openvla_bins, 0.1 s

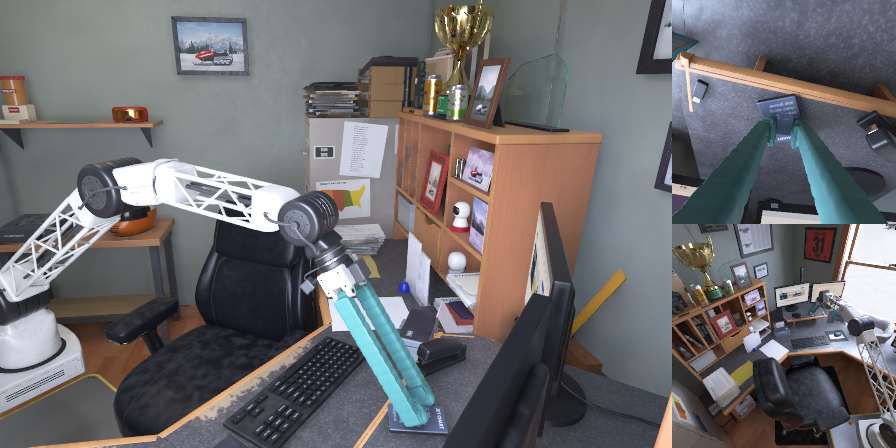R 154 343 811, 50 87 4, 43 -28 86, 26. Camera 771, 1 -95 -32

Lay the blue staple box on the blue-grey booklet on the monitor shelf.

128 128 128 128 128 128 58
